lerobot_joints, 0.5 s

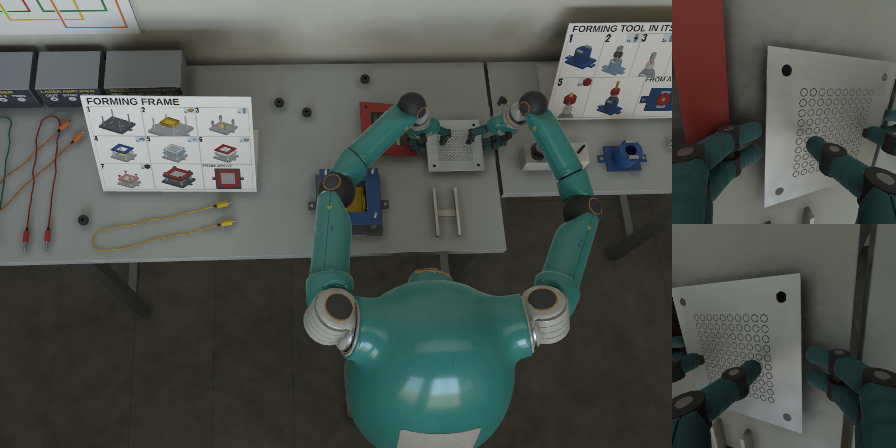R joints 77 48 -39 66 -94 90 -64, 609 -205 34, 0 37 -93, 2 -93 -37, 40, tips 0 -29 146, 12 28 146, -12 28 147. L joints 95 20 -56 50 -94 78 -43, 605 -69 34, 0 -38 -93, 2 -93 38, 39, tips 0 29 145, 12 -28 146, -12 -28 147. Torso joints 441. Base. Camera -236 294 1784, 33 -5 -94, -2 -100 4
{"right_j1.pos": 77.3, "right_j2.pos": 48.5, "right_j3.pos": -39.0, "right_j4.pos": 65.7, "right_j5.pos": -93.9, "right_j6.pos": 90.2, "right_j7.pos": -63.7, "right_grip.pos": 32, "right_thumb_x.pos": 0.0, "right_thumb_y.pos": -29.4, "right_thumb_z.pos": 145.8, "right_index_x.pos": 11.5, "right_index_y.pos": 27.5, "right_index_z.pos": 146.4, "right_middle_x.pos": -11.5, "right_middle_y.pos": 27.8, "right_middle_z.pos": 146.9, "left_j1.pos": 95.3, "left_j2.pos": 20.2, "left_j3.pos": -56.5, "left_j4.pos": 50.3, "left_j5.pos": -94.3, "left_j6.pos": 78.2, "left_j7.pos": -43.4, "left_grip.pos": 31, "left_thumb_x.pos": 0.0, "left_thumb_y.pos": 28.9, "left_thumb_z.pos": 145.0, "left_index_x.pos": 11.5, "left_index_y.pos": -27.6, "left_index_z.pos": 146.4, "left_middle_x.pos": -11.5, "left_middle_y.pos": -27.6, "left_middle_z.pos": 146.6, "t1.pos": 441.0, "forward.pos": 0.0, "left.pos": 0.0, "turn_left.pos": 0.0}

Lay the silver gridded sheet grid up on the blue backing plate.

{"right_j1.pos": 77.1, "right_j2.pos": 47.7, "right_j3.pos": -39.4, "right_j4.pos": 65.8, "right_j5.pos": -94.3, "right_j6.pos": 89.5, "right_j7.pos": -63.2, "right_grip.pos": 31, "right_thumb_x.pos": 0.0, "right_thumb_y.pos": -29.2, "right_thumb_z.pos": 145.8, "right_index_x.pos": 11.5, "right_index_y.pos": 26.9, "right_index_z.pos": 146.4, "right_middle_x.pos": -11.5, "right_middle_y.pos": 27.7, "right_middle_z.pos": 147.0, "left_j1.pos": 95.3, "left_j2.pos": 18.9, "left_j3.pos": -56.7, "left_j4.pos": 48.5, "left_j5.pos": -94.6, "left_j6.pos": 77.4, "left_j7.pos": -44.1, "left_grip.pos": 31, "left_thumb_x.pos": 0.0, "left_thumb_y.pos": 28.9, "left_thumb_z.pos": 145.0, "left_index_x.pos": 11.5, "left_index_y.pos": -27.7, "left_index_z.pos": 146.5, "left_middle_x.pos": -11.5, "left_middle_y.pos": -27.4, "left_middle_z.pos": 147.0, "t1.pos": 440.9, "forward.pos": 0.0, "left.pos": 0.0, "turn_left.pos": 0.0}
